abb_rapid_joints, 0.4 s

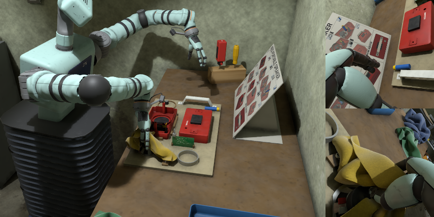R joints 112 47 -98 115 -142 127 -64, 472 -146 61, 0 0 -100, 31 -95 0, 1, tips 19 42 101, 18 77 107, 3 34 103. L joints 80 92 -51 100 129 -74 9, 550 321 202, 0 0 -100, -77 64 0, 81, tips 13 10 103, 18 -89 104, 3 -89 105. Torso joints 157. Base. Camera 834 -1054 769, -27 82 -50, 95 30 -1
T_ROB_R: MoveAbsJ [112.2,47.1,-98.0,114.6,-141.6,127.1,-64.4], vmax, fine, tool0;
T_ROB_R: g_MoveTo 0.9;
T_ROB_R: Set_thumb [18.7,42.3,100.5];
T_ROB_R: Set_index [17.6,77.3,106.8];
T_ROB_R: Set_middle [3.4,34.2,103.3];
T_ROB_L: MoveAbsJ [80.1,92.3,-51.2,100.1,129.4,-73.7,9.3], vmax, fine, tool0;
T_ROB_L: g_MoveTo 80.6;
T_ROB_L: Set_thumb [12.7,10.3,103.3];
T_ROB_L: Set_index [17.8,-89.0,104.3];
T_ROB_L: Set_middle [3.5,-89.5,105.3];
Set_torso [156.7];
Set_base [0.0,0.0,0.0];

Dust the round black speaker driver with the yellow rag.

T_ROB_R: MoveAbsJ [112.3,45.6,-98.4,110.8,-141.2,126.2,-66.1], vmax, fine, tool0;
T_ROB_R: g_MoveTo 0.0;
T_ROB_R: Set_thumb [14.2,43.9,100.0];
T_ROB_R: Set_index [17.7,73.7,107.4];
T_ROB_R: Set_middle [3.5,33.5,102.5];
T_ROB_L: MoveAbsJ [80.1,92.3,-51.2,100.0,129.4,-73.7,9.3], vmax, fine, tool0;
